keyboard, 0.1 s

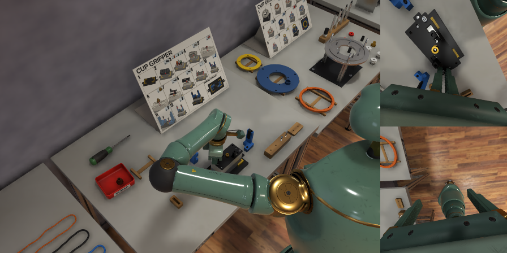R 756 952 880, 0 100 0, 82 0 -57, 110. L 87 1086 760, 0 100 0, -8 0 -100, 8. Base. Camera 1184, 0 76 65, 100 0 0

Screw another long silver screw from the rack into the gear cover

L> e12 x8
